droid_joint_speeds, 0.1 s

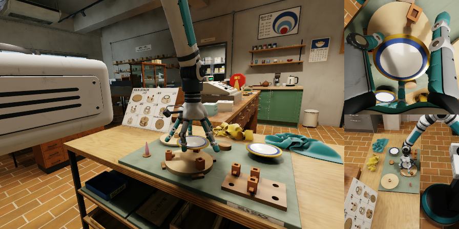R joints 4 42 111 -1 28 -3, 539 -33 94, -2 0 -100, 100 0 -2, 110, tips 0 -66 146, 96 -31 143, 36 50 146, -37 50 146, -99 -32 140. Torso joints 849. Base. Camera 40 -279 325, 81 54 -22, 55 -84 -4

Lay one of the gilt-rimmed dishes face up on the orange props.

[-0.05, 0.04, 0.14, 0.00, -0.17, 0.05, 0.40, 0.000, 0.000, 0.000, 0.000, 0.000, 0.000, 0.000, 0.000, 0.000, 0.000, 0.000, 0.000, 0.000, 0.000, 0.000, 0.000, 0.000, 0.000, 0.00]
